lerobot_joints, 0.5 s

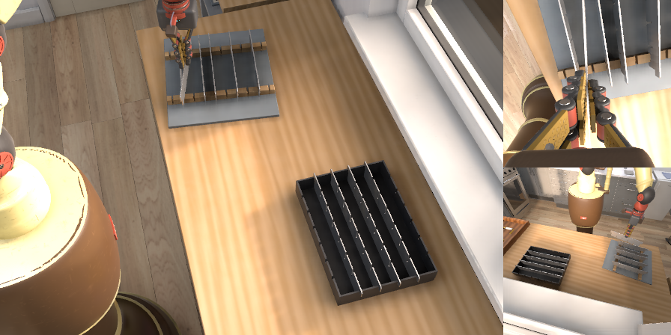R joints -36 23 30 87 1 39 -30, 506 356 161, 0 1 -100, 91 -41 -1, 1. Torso joints 355. Base. Camera 274 -799 1284, 19 55 -81, 93 -37 -3
{"j1.pos": -36.5, "j2.pos": 22.9, "j3.pos": 30.1, "j4.pos": 87.4, "j5.pos": 1.0, "j6.pos": 38.9, "j7.pos": -30.3, "grip.pos": 1, "t1.pos": 355.0, "forward.pos": 0.0, "left.pos": 0.0, "turn_left.pos": 0.0}

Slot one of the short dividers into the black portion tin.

{"j1.pos": -21.5, "j2.pos": 19.8, "j3.pos": 31.6, "j4.pos": 91.3, "j5.pos": 0.5, "j6.pos": 37.3, "j7.pos": -29.1, "grip.pos": 0, "t1.pos": 355.0, "forward.pos": 0.1, "left.pos": 0.0, "turn_left.pos": 0.0}
